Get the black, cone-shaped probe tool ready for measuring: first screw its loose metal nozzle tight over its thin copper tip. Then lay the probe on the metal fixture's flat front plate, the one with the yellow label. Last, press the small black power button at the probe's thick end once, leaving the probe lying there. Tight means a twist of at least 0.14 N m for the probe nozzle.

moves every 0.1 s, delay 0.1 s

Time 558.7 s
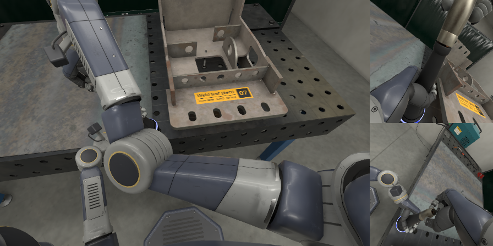C556 R439584335530595511404529504011t515529624i515566625m506543573r490540564l479539558e479570277 L459624344585522547548499412000t516460621i521446623m505445619r488430620l473413610e455631225 E491556

Rm500500497r500500497l501500497
Rm500500497
Rm500500497r500500497
Rm500500497r500500497l500500498
hold
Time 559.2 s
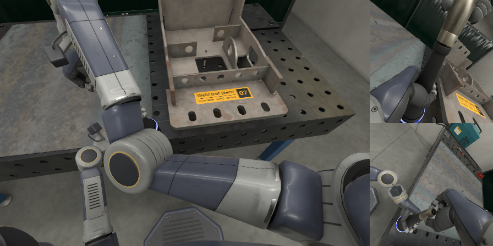C556 R439584335530595511404529504010t515529624i515566625m506544568r490540560l479539554e479570277 L459624344585522547548499413000t516460621i521446623m505445619r488430620l473413610e455631225 E491556

Rm500500497r500501497l500500498
hold
Rm500500497l500501499
hold
Rm500501498r499501499l500501499
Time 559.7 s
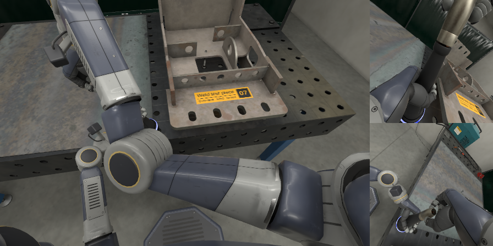C556 R439584335530595511404529504010t515529624i515566625m506544564r491541557l479540552e479570277 L459624344585522547548499412000t516460621i521446623m505445619r488430620l473413610e455631225 E491556

hold
hold
Rm500501500r500502499l500501499
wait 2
Rt501504499i501496499m500499501r500499501l500499501
Rt500496500i500504500m500499502r500498502l500499502
Rt498495500i501505500m500499503r500498503l501499503
Rt493497500i507503500m500500503r500499503
Rt487502500i512498500l501500502
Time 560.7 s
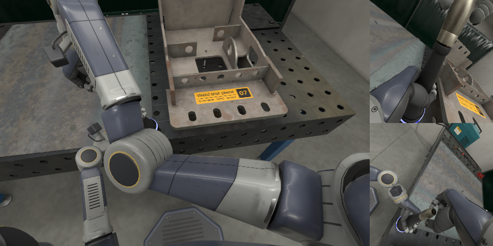C556 R439584335530595511404529504016t514526624i516570625m506544565r490541558l478540553e479570277 L459624344585522547548499412000t516460621i521446623m505445619r488430620l473413610e455631225 E491556

Rt485507500i514493500m500500502r500500502
Rt490508500i510492500l500500501
Rt498509500i503492499l500500501
Rt505510499i496490498m500500501r500500501
Rt508511499i494490498
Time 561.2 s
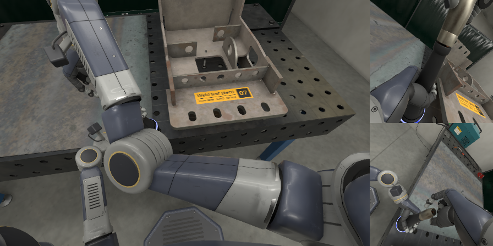C556 R439584335530595511404529504002t500535625i530560625m506544568r490541561l478540555e479570277 L459624344585522547548499413000t516460621i521446623m505445619r488430620l473413610e455631225 E491556

Rt509506500i495493499m500500501l501500501
Rt509505500i495494498r500500501
Rt510505499i495495497m500500501
Rt510506498i494495497
Rt511506498i494494497
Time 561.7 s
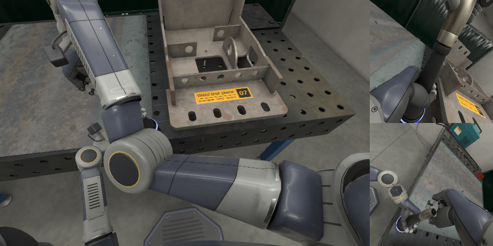C556 R439584335530595511404529504005t503533625i526561625m506544569r490541562l479540556e479570277 L459624344585522547548499412000t516460621i521446623m505445619r488430620l473413610e455631225 E491556

Rt511507498i493494498
Rt511508497i493493497
Rt510510497
Rt508511497i497491498
Rt504499500i498502501
